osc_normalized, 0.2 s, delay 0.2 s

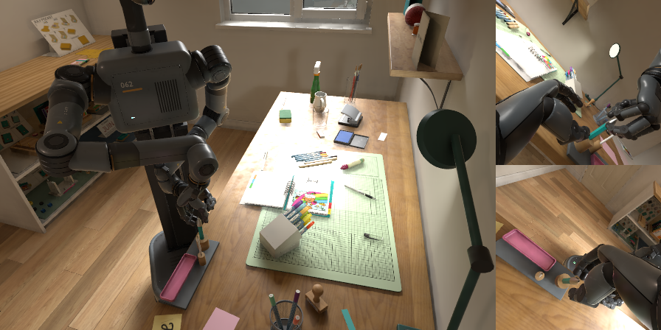R 414 54 133, 18 27 -95, -52 -79 -32, 26, tips 16 25 123, 25 68 125, 6 68 125, -13 41 65. L 313 69 90, 100 -10 0, -10 -100 -1, 40, tips 17 -19 123, 26 -75 125, 6 -75 124, -13 -40 67. Base. Camera 1155 15 863, -78 22 -59, 30 95 -5

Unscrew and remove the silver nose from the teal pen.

[0.000, -0.001, -0.001, 0.010, 0.014, -0.702, 0.45, 0.000, 0.000, 0.000, 0.000, 0.000, 0.000, 0.000, 0.000, 0.000, 0.000, 0.000, 0.000, 0.000, 0.000, 0.000, 0.000, 0.000, 0.000, 0.18, 0.000, 0.000, 0.000, 0.000, 0.000, 0.000, 0.000, 0.000, 0.000, 0.000, 0.000, 0.000, 0.000, 0.000, 0.000]
